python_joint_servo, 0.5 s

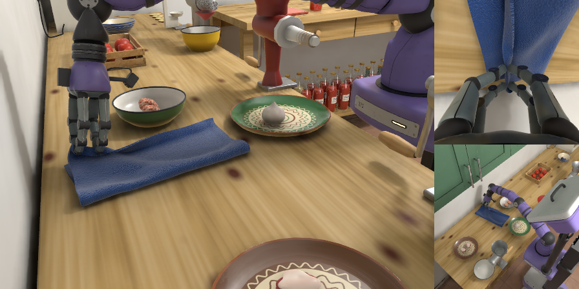R joints 14 69 23 37 -2 66 -109, 792 -14 889, 21 30 -93, -24 94 25, 0, tips 18 -7 147, 18 9 148, -18 10 148, -18 -7 146. Torso joints 514. Camera 785 679 1211, -29 -84 -46, -94 35 -4
arm.servo_j([0.250, 1.204, 0.400, 0.640, -0.039, 1.148, -1.903])
arm.gripper.move(0.000)
arm.move_thumb(0.018, -0.007, 0.147)
arm.move_index(0.018, 0.009, 0.148)
arm.move_middle(-0.018, 0.010, 0.148)
arm.move_ring(-0.018, -0.007, 0.146)
torso.move(0.514)

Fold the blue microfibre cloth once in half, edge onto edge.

arm.servo_j([0.247, 1.240, 0.398, 0.590, -0.042, 1.160, -1.915])
arm.move_thumb(0.019, 0.011, 0.138)
arm.move_index(0.018, -0.019, 0.133)
arm.move_middle(-0.018, -0.018, 0.133)
arm.move_ring(-0.018, 0.016, 0.134)
